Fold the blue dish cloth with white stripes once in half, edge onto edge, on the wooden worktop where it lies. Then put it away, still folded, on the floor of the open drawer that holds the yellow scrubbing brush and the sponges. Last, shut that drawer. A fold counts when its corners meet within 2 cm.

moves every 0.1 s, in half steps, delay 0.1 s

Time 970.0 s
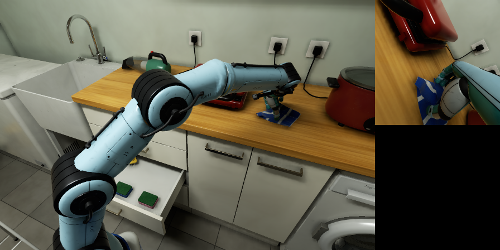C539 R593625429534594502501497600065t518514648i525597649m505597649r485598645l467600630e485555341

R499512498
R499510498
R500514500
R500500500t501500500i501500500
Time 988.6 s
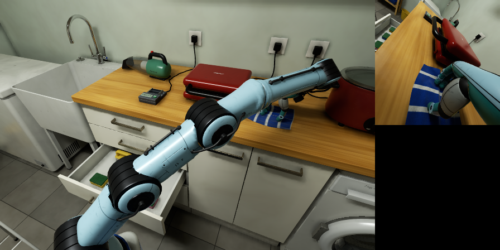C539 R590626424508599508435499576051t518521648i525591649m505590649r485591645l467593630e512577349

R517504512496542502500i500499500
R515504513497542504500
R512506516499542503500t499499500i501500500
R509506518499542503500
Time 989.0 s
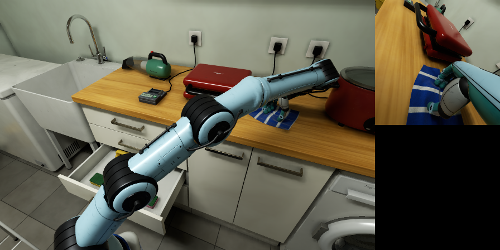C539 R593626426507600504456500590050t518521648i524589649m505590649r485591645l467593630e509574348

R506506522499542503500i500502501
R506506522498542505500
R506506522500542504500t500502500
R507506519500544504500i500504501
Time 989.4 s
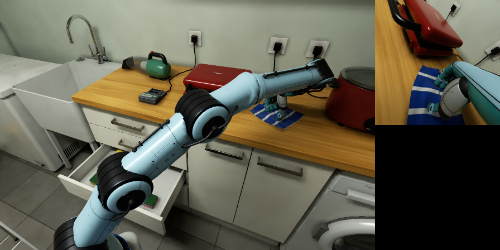C539 R594626429505600501479500598050t517520648i525588649m505590649r485591645l467593630e506570348

R507506519499542503500
R507506519499542503500i500504500
R508508521499540503500i500504500
R507506519500540504500
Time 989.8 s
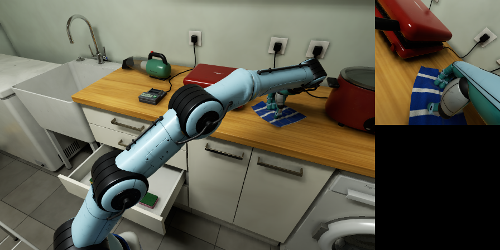C539 R595626432502600500504499600050t517521648i525589649m505590649r485591645l467593630e502567348

R507506519499540503500t501500500i500503500m500501500
R506506517500538500500
R506506517500536500500t501501500
R506506517500534500500t501501500i500501500
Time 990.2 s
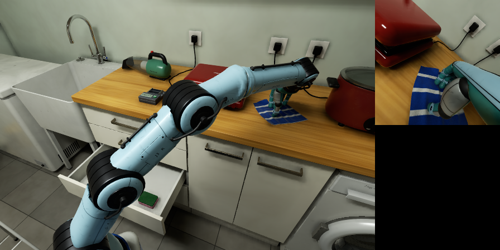C539 R596626435500600500526500596052t517520648i525592649m505590649r485591645l467593630e498564349

R507506514500534500500
R507506514499532498500
R506508513499530498500t501502500i500500501m500502500
R506508513499528498500i500499500
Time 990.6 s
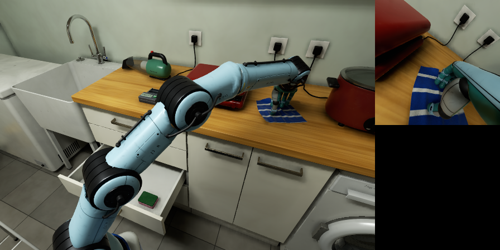C539 R597626438500600500545500590052t518520648i525592649m505590649r485591645l467593630e495562350

R502508510500520500500t501502500
Rm500499500
hold
Rt502502500
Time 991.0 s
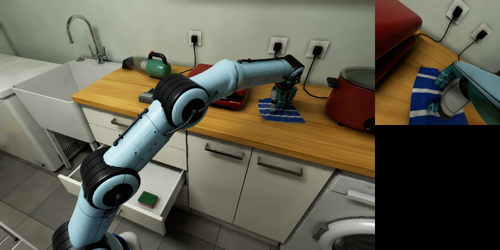C539 R598626439500600500554500584052t517521648i525590649m505591649r485591645l467593630e494562351

R500508500
hold
R500508500500504500500m500500501
R501506502500510500500
R503508501502516499500t503503500i500500501
R503508501502520499500t502502500
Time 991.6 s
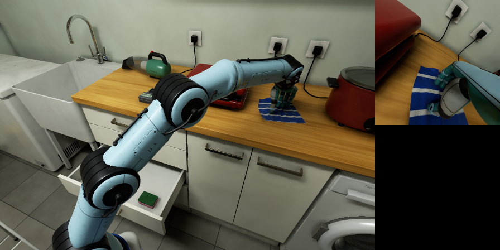C539 R598626439501600500556500583051t518521648i525590649m505590649r485591645l467593630e493561351

R503508501502522499500
R501508502502522499500
R503506501501522497500
R504508503501522497500
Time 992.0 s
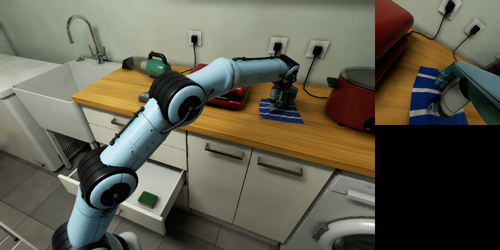C539 R598626439501600501566498575051t518521648i525590650m505590650r485591645l467593630e491560351

R502508504501522497500i500500499
R502508504500524500500m500500499
R504506503500524500500
R504506503500522500500
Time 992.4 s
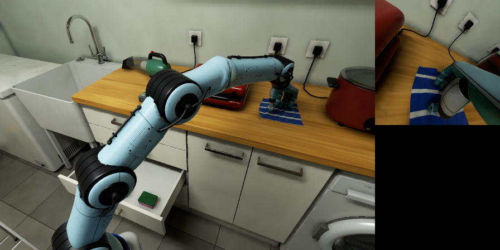C539 R599626439501600501575498566051t517521648i525590649m505590649r485591645l467593630e490559352

R504506503501522497500t503502500
R504506503501522497500
R504506503501522497500t503503500
R504508503500522500500
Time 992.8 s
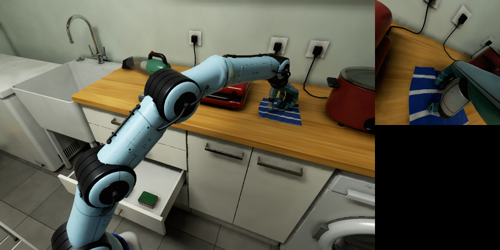C539 R600626439502600501583498555051t517521648i525590649m505590649r485591645l467593630e489559353

R504508503500520500500
Rt504502500
hold
hold
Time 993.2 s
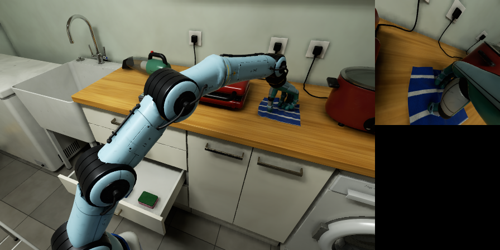C539 R600626440501600501588498547051t518521648i525590649m505590649r485591645l467593630e489560355

hold
R501496502t501503500i500498500m500498500r500497500l500497500
R501486502t500503500i500499500m500499500r500495500l500495500
R502482504501490497500t500509499i500496500m500498500l500495500
R502482504499478498500t500515497i500492499m500497499r500496500l500496500
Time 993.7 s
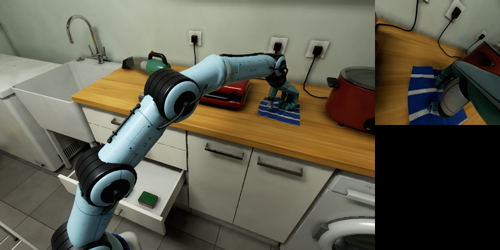C539 R600625440502600501588498547047t519524648i525589649m505589649r485587645l467589630e489560355

R502490504500468500500t500515497i500492499m500496499l500497500
R502496504500466500500t499494501i500501500m500499500r500502500l500502500
R503498501501470502500m500501501
Rl500503500
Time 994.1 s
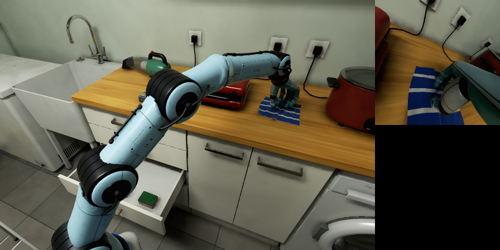C539 R601623441502600501579498562035t518532647i525584648m505586648r485586645l467588630e491560353

hold
hold
R500498500
R500500500500500500500
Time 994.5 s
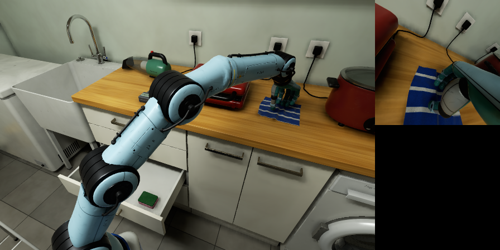C539 R601623441501600501575498566043t518525648i525586649m505587649r485587645l467589630e492561353

R500498500500492500500
R501498502500482500500
R501498502500472500500
R501500502498468501500
R501500502499468503500
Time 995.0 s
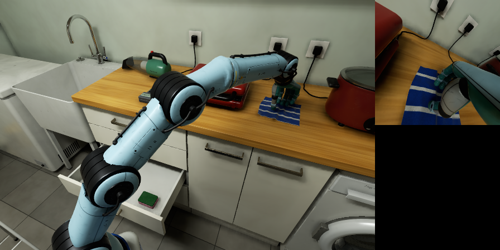C539 R601623441501600501567499574043t518525648i525586649m505587649r485587645l467589630e494562353

R501498502499468503500
R501502502501472502500
R503510501501478502500
R502508499501486502500
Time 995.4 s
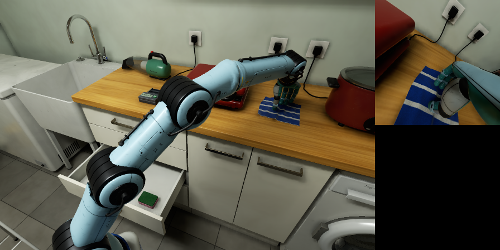C539 R601623441500600500553500585043t518525648i525586649m505587649r485587645l467589630e498565353

hold
hold
hold
hold
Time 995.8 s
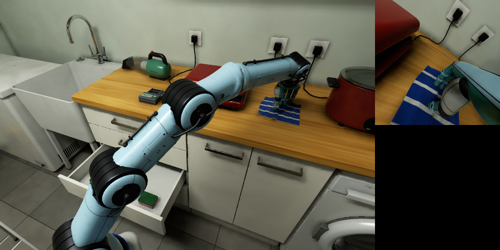C539 R601624441500600500549500587043t518525648i525586649m505587649r485587645l467589630e499566353

R500502500
R500506500
R500510500
R498512501
R498512501
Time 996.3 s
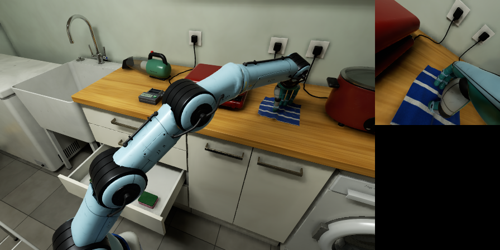C539 R601625441500600500549500587043t518525648i525586649m505587649r485587645l467589630e499567353

R498512501
R500500500
hold
hold
Rt501499500
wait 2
Rt500499501
R500496500
R500490500499498498500
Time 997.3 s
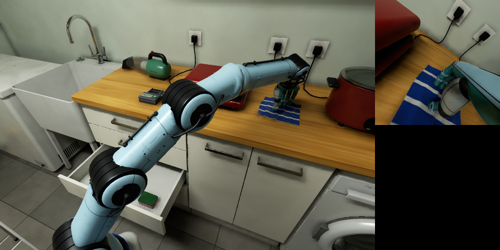C539 R601626441500600500549500587044t518524648i525586649m505587649r485587645l467589630e499567353

R500488500
R502488504t500501499
R503494507
R503502507
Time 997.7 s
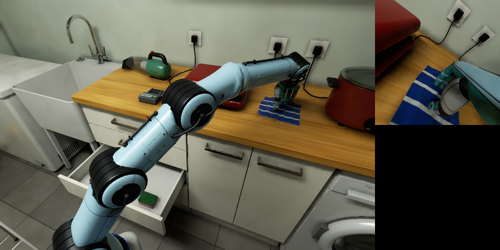C539 R601624442500600500548500588044t518525648i525586649m505587649r485587645l467589630e499567354

R502508504
R501512502
R500512500
R500512500
